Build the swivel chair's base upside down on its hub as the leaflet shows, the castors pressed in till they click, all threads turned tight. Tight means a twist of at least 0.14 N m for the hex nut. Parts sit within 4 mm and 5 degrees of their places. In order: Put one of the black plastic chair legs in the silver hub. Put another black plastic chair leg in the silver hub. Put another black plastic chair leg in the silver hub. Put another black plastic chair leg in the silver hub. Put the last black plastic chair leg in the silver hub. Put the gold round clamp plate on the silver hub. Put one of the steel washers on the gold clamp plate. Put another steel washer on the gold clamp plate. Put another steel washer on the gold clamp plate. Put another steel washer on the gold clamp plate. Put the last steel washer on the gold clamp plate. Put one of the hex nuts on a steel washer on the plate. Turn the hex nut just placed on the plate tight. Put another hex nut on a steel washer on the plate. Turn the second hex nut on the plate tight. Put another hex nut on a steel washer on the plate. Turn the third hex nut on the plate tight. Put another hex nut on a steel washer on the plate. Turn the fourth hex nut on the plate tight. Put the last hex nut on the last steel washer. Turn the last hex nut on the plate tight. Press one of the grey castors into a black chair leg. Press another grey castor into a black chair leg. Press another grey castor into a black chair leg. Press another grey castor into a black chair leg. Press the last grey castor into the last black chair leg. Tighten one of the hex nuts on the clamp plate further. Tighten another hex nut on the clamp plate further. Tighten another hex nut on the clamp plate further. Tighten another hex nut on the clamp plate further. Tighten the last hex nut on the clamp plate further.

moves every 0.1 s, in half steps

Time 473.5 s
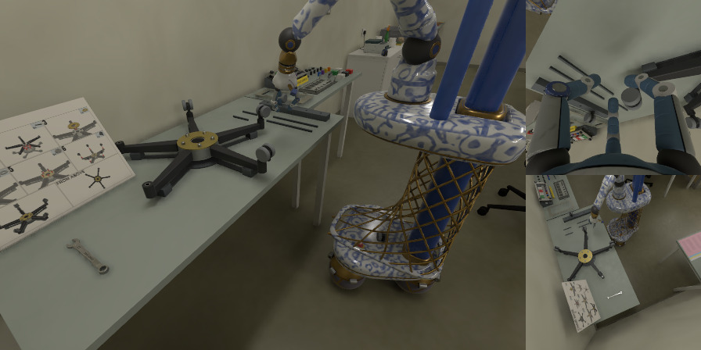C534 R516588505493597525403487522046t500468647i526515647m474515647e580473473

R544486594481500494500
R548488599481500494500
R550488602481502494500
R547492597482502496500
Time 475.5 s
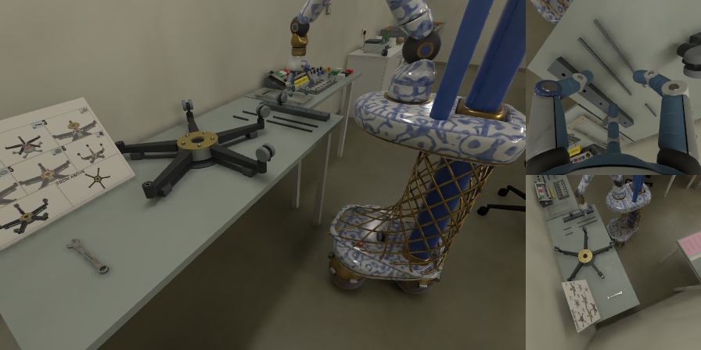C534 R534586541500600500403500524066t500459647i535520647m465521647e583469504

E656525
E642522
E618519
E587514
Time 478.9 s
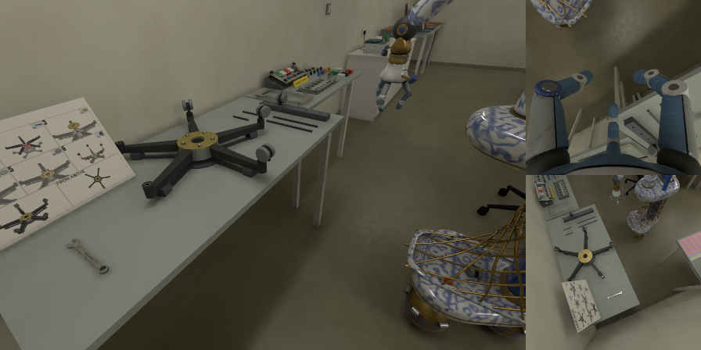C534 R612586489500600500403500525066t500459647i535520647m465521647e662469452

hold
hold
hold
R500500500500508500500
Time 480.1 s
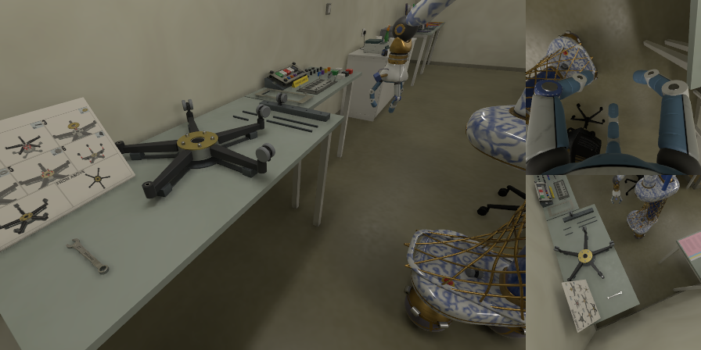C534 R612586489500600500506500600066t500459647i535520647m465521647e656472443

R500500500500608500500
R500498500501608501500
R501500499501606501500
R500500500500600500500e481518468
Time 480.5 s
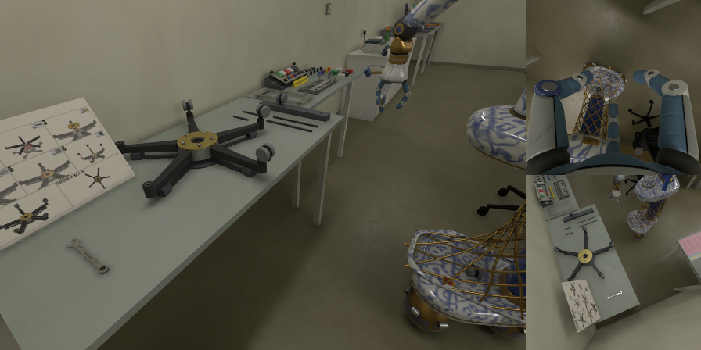C534 R612586489500600500574500567066t500459647i535520647m465521647e653475437

R500500500500564500500
R500500500500524500500
hold
hold
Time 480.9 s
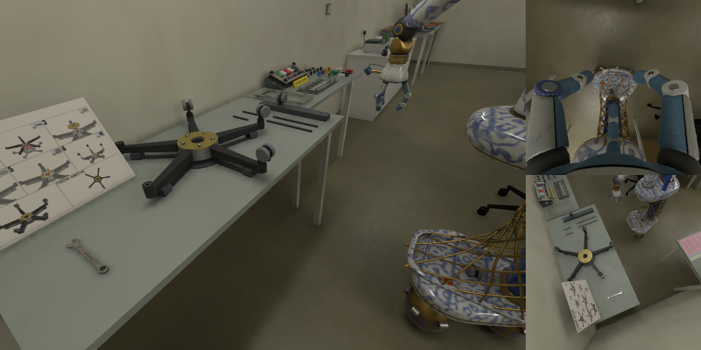C534 R612586489500600500586500551066t500459647i535520647m465521647e651477434

R500520494497498497500
R501542490497496494500
R500558486497496492500
R500564486496494490500
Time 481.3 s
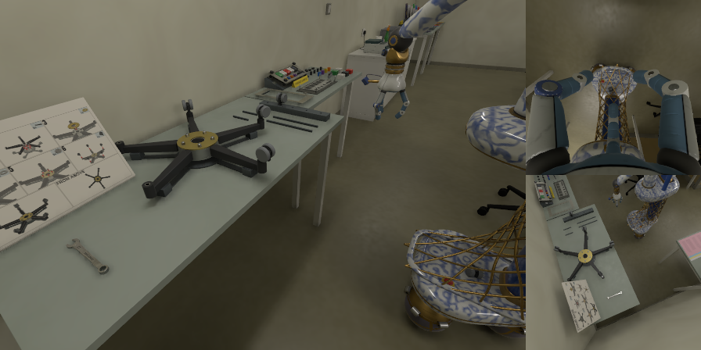C534 R612596486505600498585497553066t500459647i535520647m465521647e647481435

R501570484493494490500
R500576483493494490500
R501580482494494489500
R501582479494494489500
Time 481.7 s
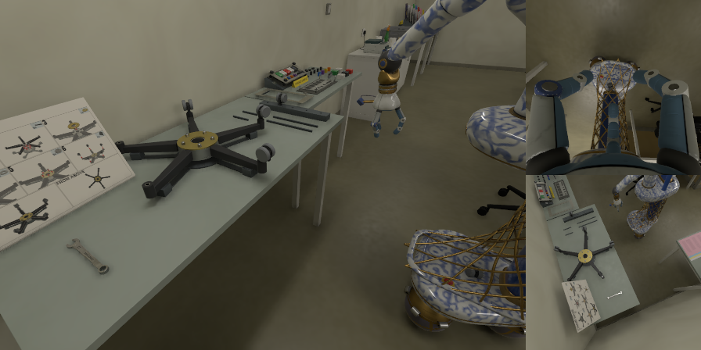C534 R613610483512599494582493557066t500459647i535520647m465521647e639492437

R500584480493494490500
R500586480493494490500e462572505
R503588480494494489500e465576502
R501588479494492489500
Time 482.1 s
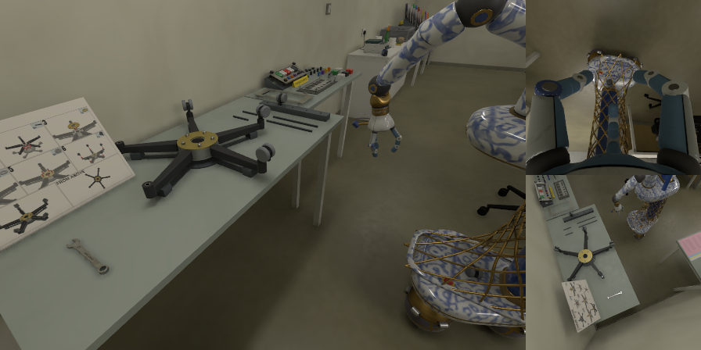C534 R613631478523597489578488561066t500459647i535520647m465521647e630507439

R501586479494492489500
R500584480493494490500
R501580482493494490500
R501576482494494492500
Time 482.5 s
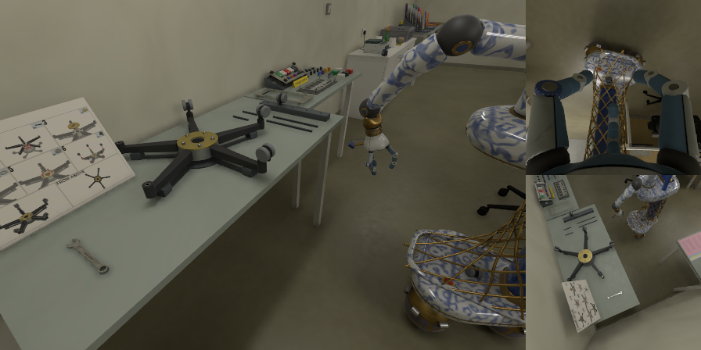C534 R614648474532594486574485566066t500459647i535520647m465521647e626524441

R500572483494494492500
R500568483494496492500
R501562487496496493500
R501552487497496494500
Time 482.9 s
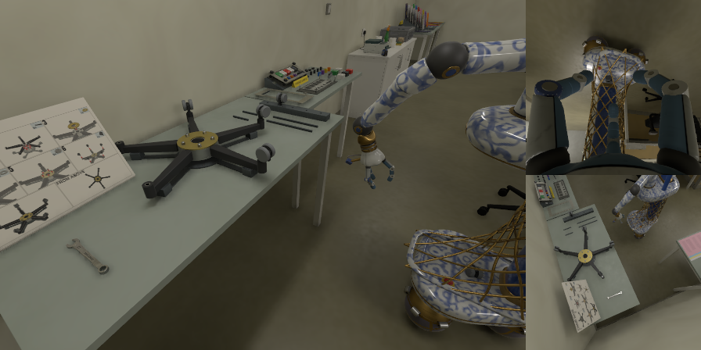C534 R614661471537591484571483568066t500459647i535520647m465521647e625539443

R500530492
R500510497
hold
R500500500500500500500
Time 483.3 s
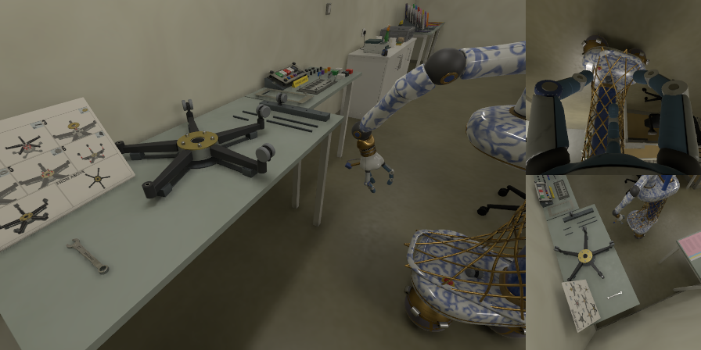C534 R615665470539591483570483569066t500459647i535520647m465521647e625543443

hold
hold
hold
R500504500e500506497
R500514500e500516497
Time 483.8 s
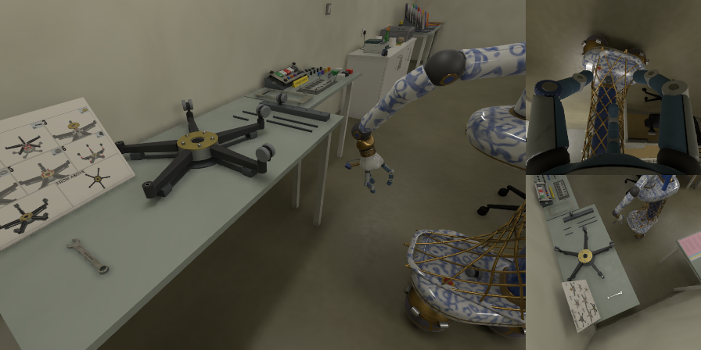C534 R614666470539591483570483569066t500459647i535520647m465521647e625544443

R500526500e500528497
R500536500e499536499
R500544500e500544500
R500552500e500552503
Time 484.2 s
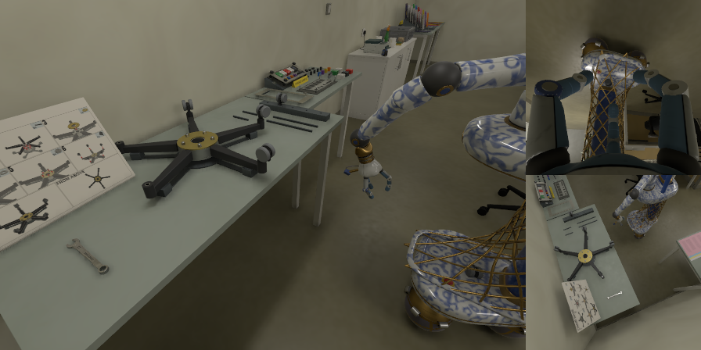C534 R614674470539591483570483569066t500459647i535520647m465521647e625551443

R500556500e501556501
R501548501e500548500
R500542500e500542500
R500542500e500540500
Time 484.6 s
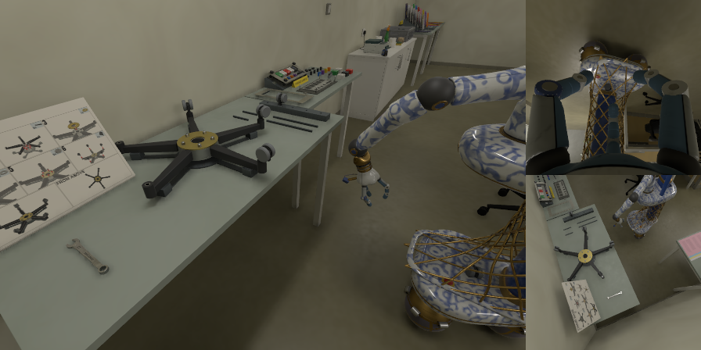C534 R614685470539591483570483569066t500459647i535520647m465521647e625562443

R500544500e500544500
R500544500e500544500
R500544500e500544500
R500544500e499544499
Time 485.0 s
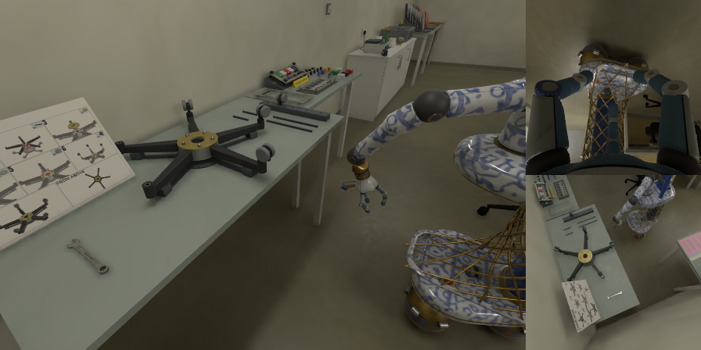C534 R614694470539591483570483569066t500459647i535520647m465521647e625572443

R500546500e500546500
R500546500e500546500
R500546500e500546500
R500544500e500546497
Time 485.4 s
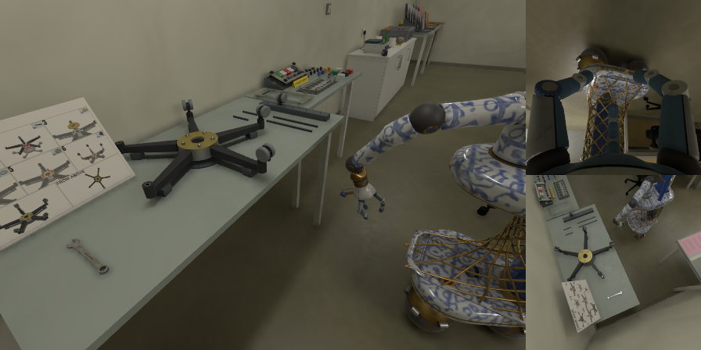C534 R614703470539591483570483569066t500459647i535520647m465521647e625581443

R500546500e500546500
R501546499e500546500
R500542500e500542500
R500538500e499538499
